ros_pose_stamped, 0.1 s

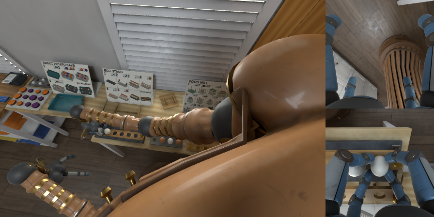R 634 166 87, 0 0 -100, 100 6 0, 38, tips 0 -29 178, 29 -1 177, 0 28 177, -28 -1 178. L 434 418 131, 0 0 -100, 86 -50 0, 195, tips 0 110 179, 110 0 179, 0 -110 179, -110 0 179. Base. Camera 90 -35 990, 42 -28 -86, -56 -83 0
right_pose: {position: {x: 0.6343, y: 0.1662, z: 0.0874}, orientation: {x: -0.685, y: -0.728, z: 0.001, w: 0.001}}
right_gripper: {position: 0.0377}
right_thumb: {thumb_x: 0.0000, thumb_y: -0.0294, thumb_z: 0.1779}
right_index: {index_x: 0.0292, index_y: -0.0008, index_z: 0.1774}
right_middle: {middle_x: 0.0002, middle_y: 0.0278, middle_z: 0.1770}
right_ring: {ring_x: -0.0281, ring_y: -0.0012, ring_z: 0.1778}
left_pose: {position: {x: 0.4345, y: 0.4180, z: 0.1308}, orientation: {x: 0.867, y: 0.499, z: -0.002, w: 0.001}}
left_gripper: {position: 0.1954}
left_thumb: {thumb_x: 0.0000, thumb_y: 0.1098, thumb_z: 0.1788}
left_index: {index_x: 0.1098, index_y: 0.0000, index_z: 0.1788}
left_middle: {middle_x: 0.0000, middle_y: -0.1098, middle_z: 0.1788}
left_ring: {ring_x: -0.1098, ring_y: 0.0000, ring_z: 0.1788}
base: {forward: 0.0000, left: 0.0000, turn_left: 0.000}

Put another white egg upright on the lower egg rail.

right_pose: {position: {x: 0.6335, y: 0.1660, z: 0.0838}, orientation: {x: -0.685, y: -0.728, z: 0.002, w: 0.001}}
right_gripper: {position: 0.0392}
right_thumb: {thumb_x: 0.0000, thumb_y: -0.0302, thumb_z: 0.1779}
right_index: {index_x: 0.0301, index_y: -0.0008, index_z: 0.1775}
right_middle: {middle_x: 0.0004, middle_y: 0.0286, middle_z: 0.1771}
right_ring: {ring_x: -0.0287, ring_y: -0.0012, ring_z: 0.1778}
left_pose: {position: {x: 0.4347, y: 0.4179, z: 0.1308}, orientation: {x: 0.867, y: 0.499, z: -0.001, w: 0.001}}
base: {forward: -0.0001, left: 0.0001, turn_left: 0.000}
